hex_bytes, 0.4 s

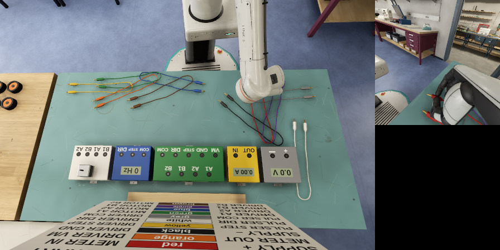R 267 747 458, -12 90 41, 96 0 29, 0, tips 25 51 155, 26 77 157, 9 63 95, -14 59 84, -30 58 77. Base. Camera 774, -4 95 32, 100 5 0

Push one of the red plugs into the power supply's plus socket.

80C7F67C0800800800FFF8008008008017F37F980180B7DA8008077E07FD8057EC800800800
